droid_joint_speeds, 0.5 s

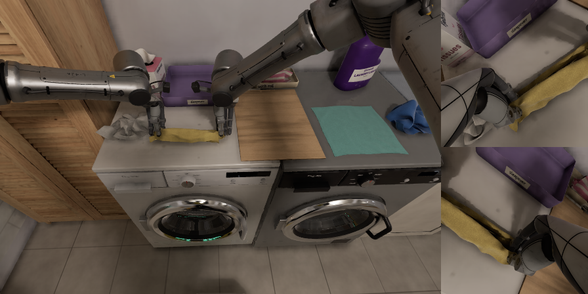R joints 107 27 -120 93 99 -45 81, 645 -2 36, -44 0 -90, 90 0 -44, 0, tips 18 48 132, 25 63 135, 6 59 134, -11 57 131. L joints 80 57 -90 104 78 -65 67, 644 211 36, -44 -1 -90, -90 0 44, 0, tips 18 -47 133, 25 -62 136, 6 -59 135, -11 -54 132. Torso joints 703. Base. Head 0 49. Camera 135 2 549, 66 0 -76, 0 -100 0

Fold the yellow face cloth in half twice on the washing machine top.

[0.05, 0.00, -0.14, 0.17, -0.40, 0.15, 0.41, 1.00, 0.000, 0.000, 0.000, 0.000, 0.000, 0.000, 0.000, 0.000, 0.000, 0.000, 0.000, 0.000, -0.05, 0.04, -0.03, 0.13, -0.28, 0.07, 0.18, 1.00, 0.000, 0.000, 0.000, 0.000, 0.000, 0.000, 0.000, 0.000, 0.000, 0.000, 0.000, 0.000, 0.000, 0.000, 0.000, 0.000, 0.00, 0.00]
